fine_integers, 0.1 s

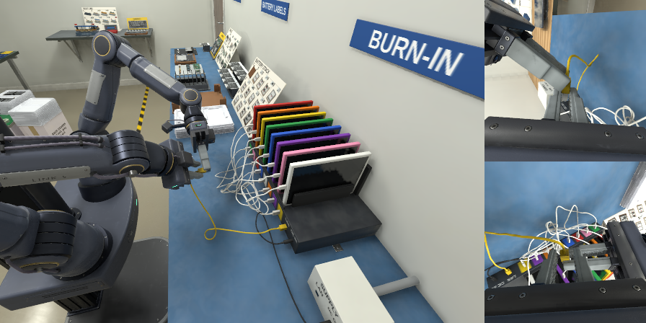R 427 -107 190, 54 46 -70, -7 86 51, 24. L 455 -94 184, 7 -86 -50, -4 50 -87, 11. Base. Camera 432 -585 607, 20 74 -64, 97 -24 1
42661,-10749,19039,1099,24717,7044,2416,45475,-9377,18426,-1081,26794,-15495,1105,0,0,0

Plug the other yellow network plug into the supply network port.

42983,-10466,18533,1091,24700,7039,2416,45482,-9380,18430,-1079,26797,-15499,755,3,3,0
